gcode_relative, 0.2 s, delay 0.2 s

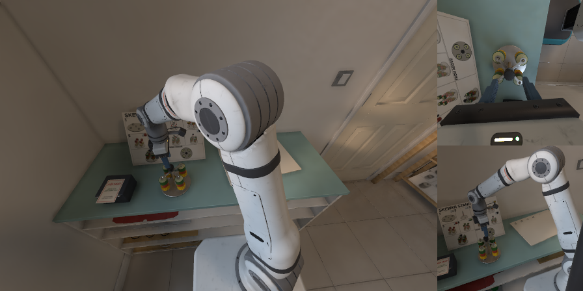R 436 325 193, 0 0 -100, -99 -13 0, 53. Base. Camera 6 143 671, 72 -6 -69, -9 -100 0

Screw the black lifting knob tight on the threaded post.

G91 G1 X-26.6 Y-22.9 Z18.1 A0.0 B0.0 C0.0 S80.2
